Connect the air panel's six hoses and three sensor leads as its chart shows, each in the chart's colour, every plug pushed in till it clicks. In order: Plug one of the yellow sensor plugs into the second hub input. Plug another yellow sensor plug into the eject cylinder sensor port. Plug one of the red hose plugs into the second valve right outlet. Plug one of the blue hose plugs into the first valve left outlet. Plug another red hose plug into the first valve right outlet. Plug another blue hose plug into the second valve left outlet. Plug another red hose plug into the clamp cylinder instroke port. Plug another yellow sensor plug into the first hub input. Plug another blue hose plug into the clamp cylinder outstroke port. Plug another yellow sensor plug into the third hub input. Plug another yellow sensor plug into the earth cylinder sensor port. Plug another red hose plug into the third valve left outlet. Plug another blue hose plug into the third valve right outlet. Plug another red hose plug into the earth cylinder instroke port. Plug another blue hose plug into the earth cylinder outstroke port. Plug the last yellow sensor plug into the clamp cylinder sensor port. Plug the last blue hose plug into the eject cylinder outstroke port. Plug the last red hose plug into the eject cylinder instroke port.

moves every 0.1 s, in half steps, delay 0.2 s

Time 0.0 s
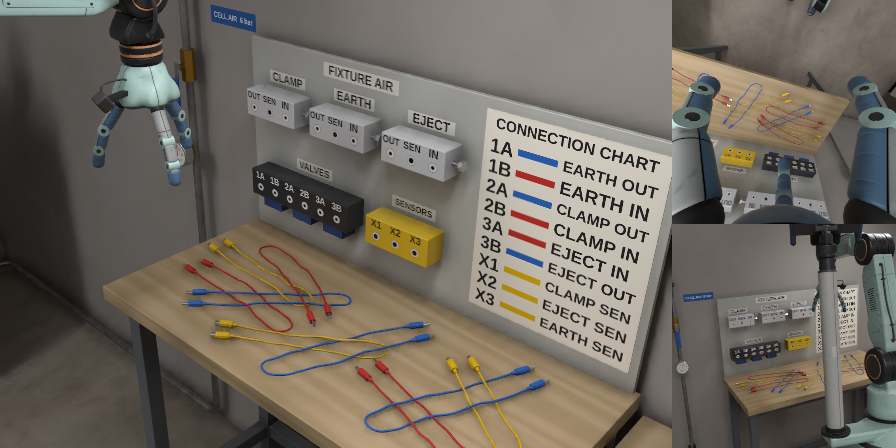C526 R429609526500600500444500583142t500418647i571541647m429541647e362544470

hold
B503498502
B511494506
B523489512
B535484518
B544480524
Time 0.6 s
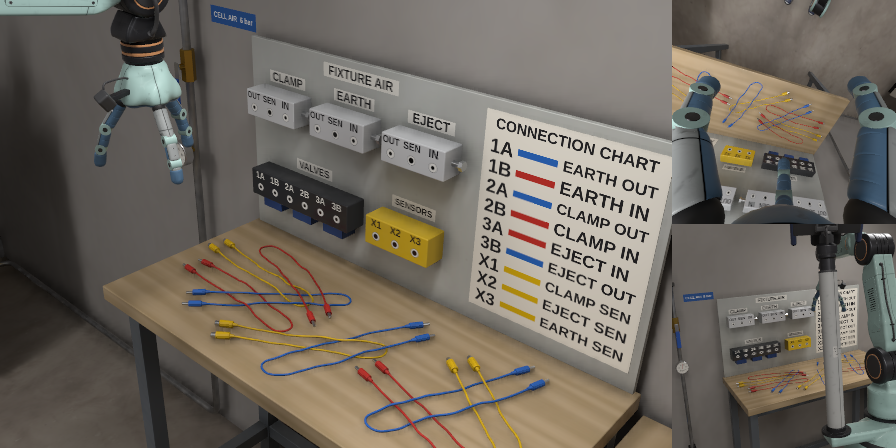C526 R433608528500600500442500582142t500418647i571541647m429541647e367544471

B551476528
B556474530
B558473531
B558473532
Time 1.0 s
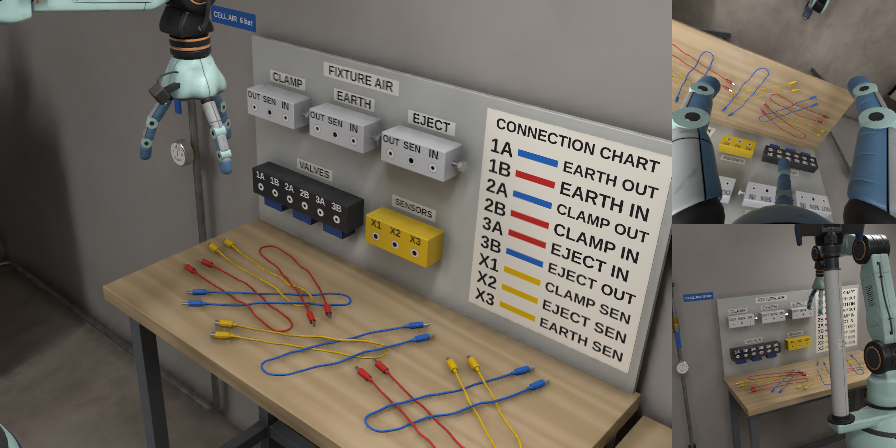C526 R452609540500600500436500577142t500418647i571541647m429541647e389544476

B556474531
B551477527
B544480523
B535484519
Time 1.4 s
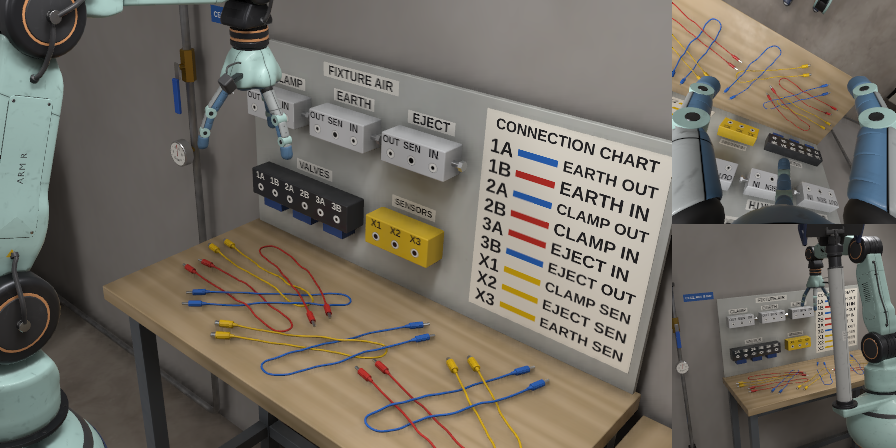C526 R469609552500600500430500571142t500418647i571541647m429541647e413544485

B524489514
B512494507
hold
hold
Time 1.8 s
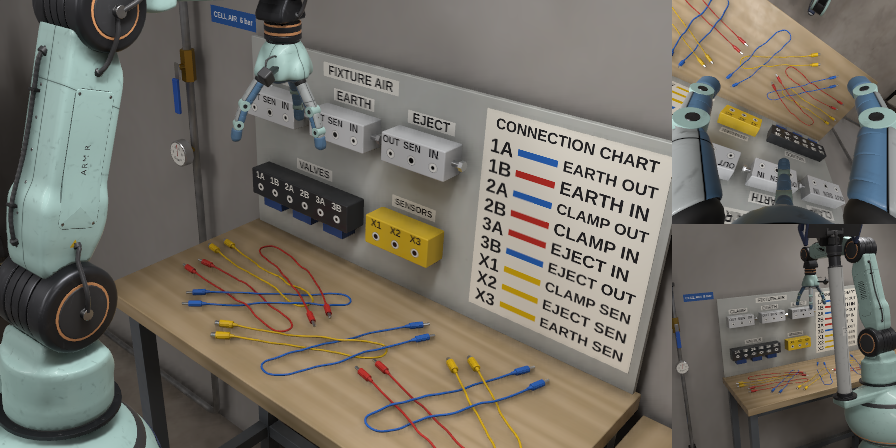C526 R477609560500600500427500568142t500418647i571541647m429541647e424544490

hold
hold
hold
hold
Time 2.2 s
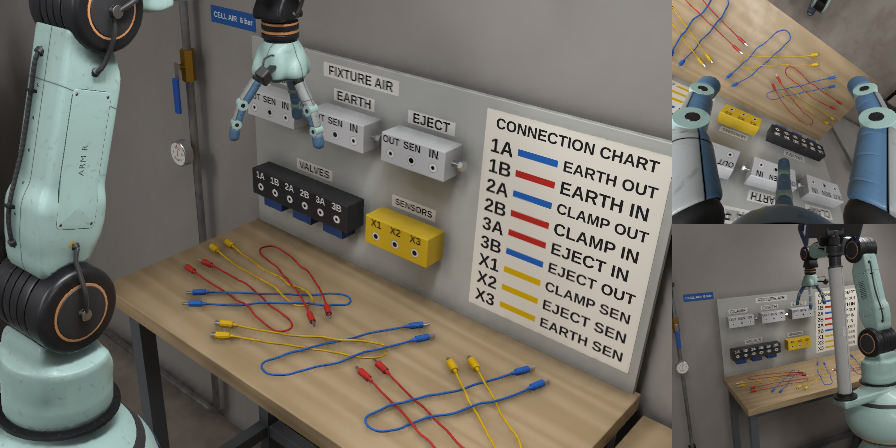C526 R476609559500600500427500568142t500418647i571541647m429541647e424544490

hold
hold
hold
hold
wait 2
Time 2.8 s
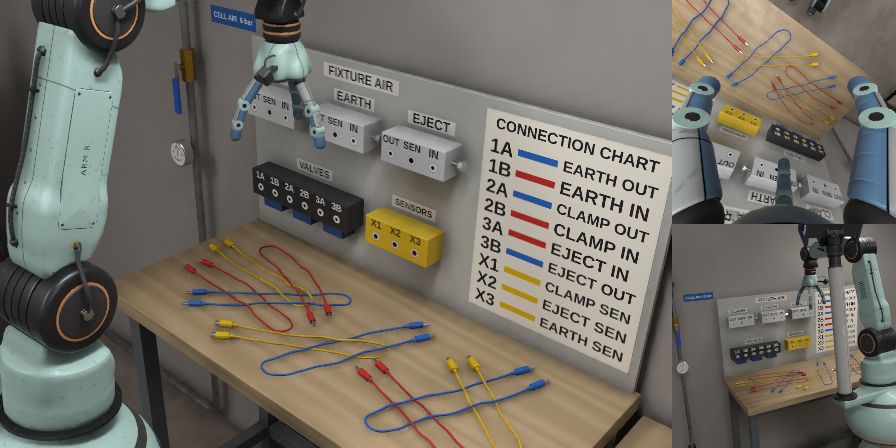C526 R476609559500600500427500568142t500418647i571541647m429541647e424544490

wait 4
R488530530507532511500t500505500i495497500m505497500
R477560557515566522500t500512500i490494500m510494500
R474574568514578528500i490494500m510494500
R474568564512578531500t500510499i491495499m509495499
R474566562510580531500t500506500i491495500m509495500
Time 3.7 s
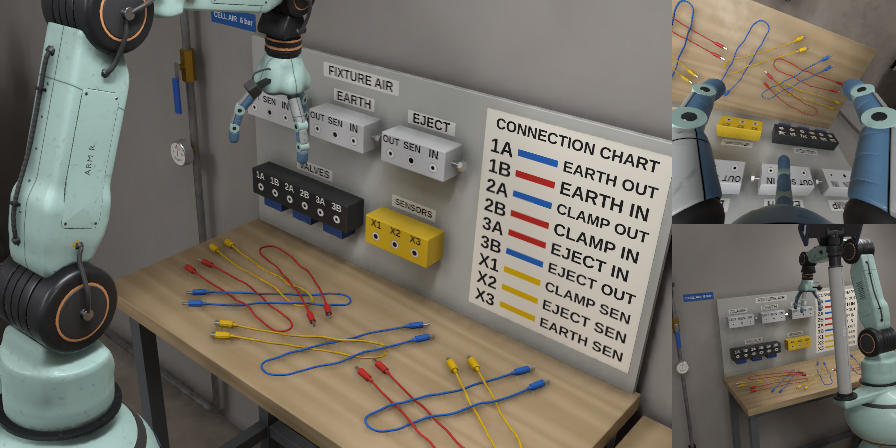C526 R471621571487598511465485593124t500429647i561535647m439535647e428546494

R474564562506580533500t500506500i490495500m510495500
R474564562502578534500t500505500i490494500m510494500
R474566562501578536500t500506500i490494500m510494500
R473566560499576536500t500507500i490494500m510494500
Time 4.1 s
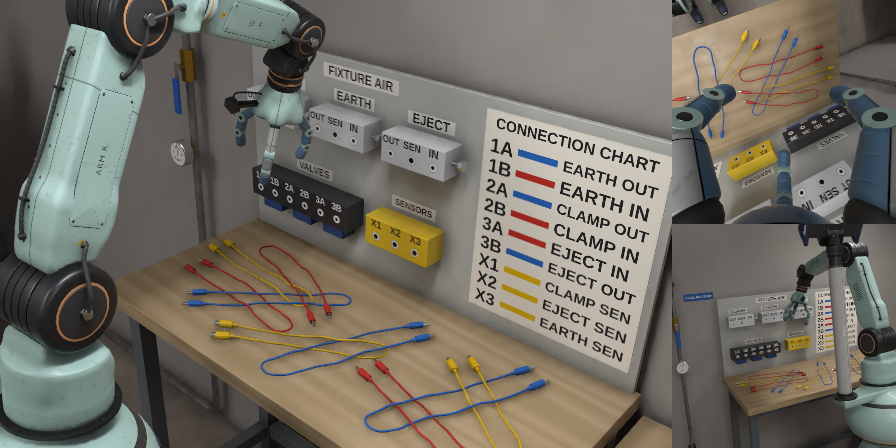C526 R466633583475594524519481596105t500436647i551530647m449530647e432550501

R473564558495576537500t500508500i490494500m510494500
R473564558493576539500t500509500i490494496m510494496
R473566558491576539500t500509500i490494492m510494492
R475568558487574540500t500509500i490494489m510494489
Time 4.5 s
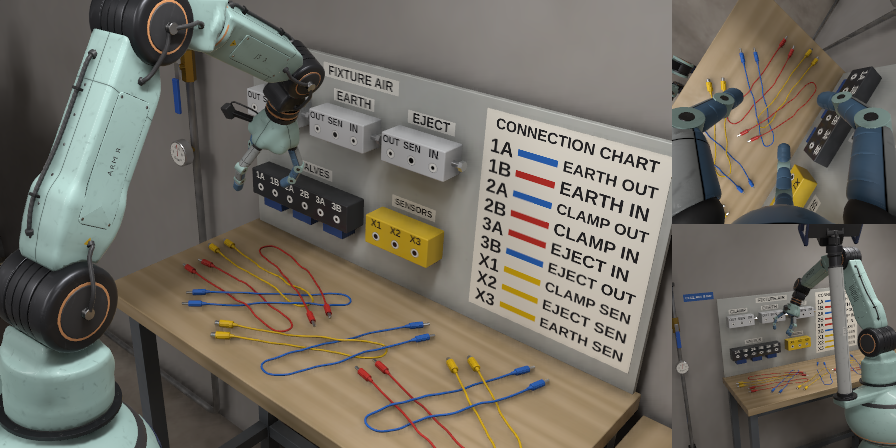C526 R460647596467587536572498570081t500445647i540523646m460523646e436554508

R473570560487574540500t500509498i489494489m510494489
R474572562485574540500t500512493i490495493m510494493
R472572564483574540500t500512489i491495496m510495496
R472574564483574540500t500513488i491495499m508495499
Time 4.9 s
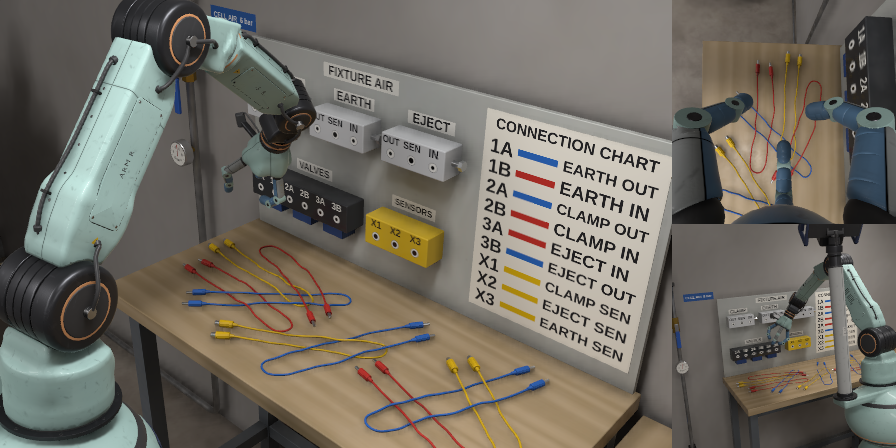C526 R454661609465582546594528521053t500457645i526515634m473515634e440562518

R470578566483574540500t500511492i495497500m505497500
R470582566483572540500t500509496i496497500m505497500
R468586567483570540500t500506499i496498500m504498500
R470592566483568539500t500505500
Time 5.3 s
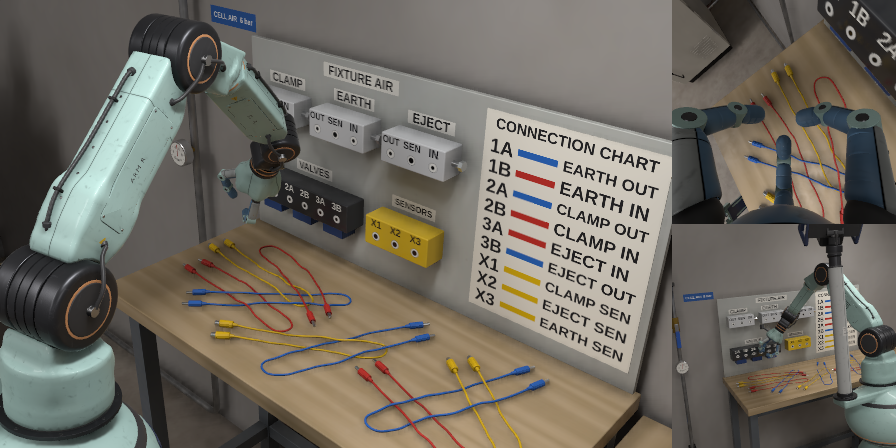C526 R448680625468578554573556462030t500473633i519511633m482510633e441572530

R470596566484562534500t500504500
R473596558487548526500
R478586547492534517500t500504498i496497497m504497497
R487554528497518510500t500505500i500500499m501500500
